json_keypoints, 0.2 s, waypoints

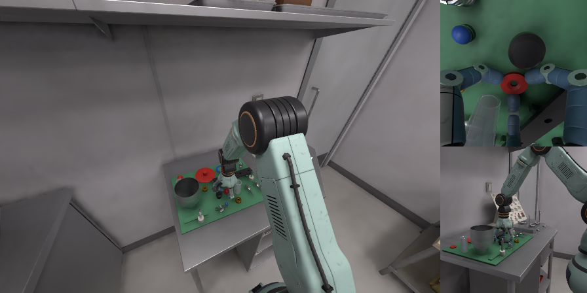R 443 -96 9, 0 0 -100, 98 -17 0, 33, tips 0 -24 132, 21 13 132, -21 12 132. Base. Camera 48 167 665, 70 -39 -60, -49 -87 0
{"arm": {"points": [442.7, -96.0, 128.8, 416.9, -91.8, 8.7, 468.8, -100.9, 8.8], "thumb": [0.0, -23.6, 132.0], "index": [21.4, 12.5, 131.8], "middle": [-21.4, 12.4, 132.0]}, "base": [0.0, 0.0, 0.000]}

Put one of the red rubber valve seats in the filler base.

{"arm": {"points": [442.9, -96.0, 127.5, 419.0, -92.2, 7.5, 466.6, -100.6, 7.5], "thumb": [0.0, -23.8, 132.6], "index": [19.1, 11.4, 132.6], "middle": [-19.6, 11.5, 132.3]}, "base": [-0.2, -0.5, 0.000]}
